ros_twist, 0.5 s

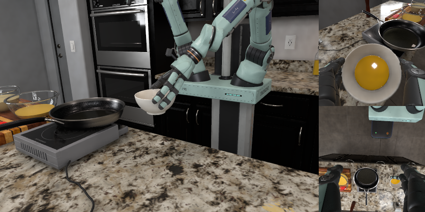R 506 -205 1485, 4 0 -100, 1 100 0, 152, tips 0 -92 177, 15 90 178, -15 90 178. L 811 76 1127, 53 -50 -68, -69 -73 0, 142, tips 0 82 179, 15 -83 179, -15 -83 179. Camera 1535 627 1371, -77 -57 -30, -59 81 -4

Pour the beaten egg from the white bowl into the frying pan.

right_twist: {linear: {x: 0.006, y: -0.059, z: 0.011}, angular: {x: 0.01, y: -0.08, z: -0.04}}
right_gripper: {position: 0.152}
right_thumb: {thumb_x: 0.000, thumb_y: 0.000, thumb_z: 0.000}
right_index: {index_x: 0.000, index_y: 0.000, index_z: 0.000}
right_middle: {middle_x: 0.000, middle_y: 0.000, middle_z: 0.000}
left_twist: {linear: {x: 0.006, y: -0.085, z: 0.017}, angular: {x: 0.00, y: 0.01, z: -0.05}}
left_gripper: {position: 0.127}
left_thumb: {thumb_x: 0.000, thumb_y: 0.000, thumb_z: 0.000}
left_index: {index_x: 0.000, index_y: 0.000, index_z: 0.000}
left_middle: {middle_x: 0.000, middle_y: 0.000, middle_z: 0.000}
